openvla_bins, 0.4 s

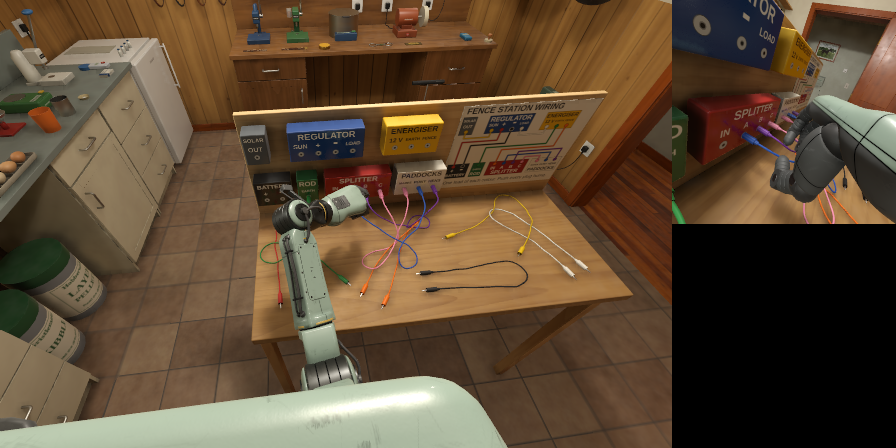R 43 -44 876, 19 22 96, 85 -53 -5, 9, tips 22 36 129, 23 76 131, 8 52 90, -14 49 80. Base. Head 83 48. Camera 757, 0 -67 -74

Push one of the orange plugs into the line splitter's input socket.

128 129 127 128 126 126 21 128 128 128 128 128 128 128 128 128 128 128 128 128 128 128 128 128
